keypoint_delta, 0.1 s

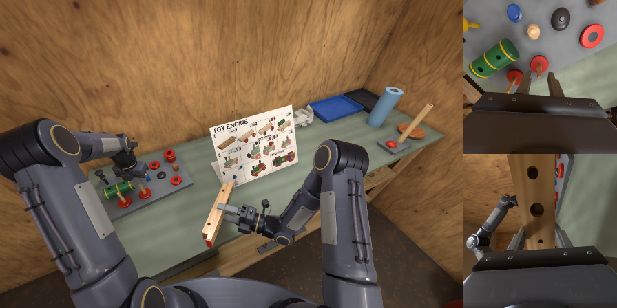R -36 640 329, -95 0 32, 0 100 -1, 56. L -381 666 467, 0 100 0, 100 0 -6, 33. Base. Camera 770, 0 72 69, 100 0 0

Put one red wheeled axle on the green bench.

R500501500501508500500487501 L500517499500500500500500500 B500500500
